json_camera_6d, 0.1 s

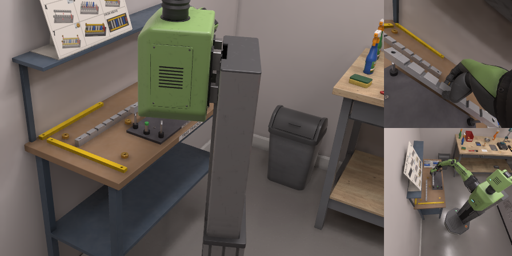R -140 -158 2012, -10 88 46, -89 -28 35, 15, tips 15 32 124, 21 62 126, 4 62 125, -13 60 122. Base. Camera 964, 5 -87 -49
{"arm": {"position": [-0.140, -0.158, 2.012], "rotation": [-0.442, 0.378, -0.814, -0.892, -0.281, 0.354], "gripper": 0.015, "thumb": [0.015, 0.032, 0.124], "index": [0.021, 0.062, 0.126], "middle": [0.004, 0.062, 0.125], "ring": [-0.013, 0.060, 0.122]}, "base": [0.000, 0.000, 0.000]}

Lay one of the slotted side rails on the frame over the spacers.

{"arm": {"position": [-0.140, -0.154, 2.014], "rotation": [-0.445, 0.383, -0.809, -0.888, -0.304, 0.344], "gripper": 0.000, "thumb": [0.016, 0.050, 0.118], "index": [0.020, 0.050, 0.121], "middle": [0.004, 0.058, 0.123], "ring": [-0.012, 0.059, 0.121]}, "base": [0.000, 0.000, 0.000]}
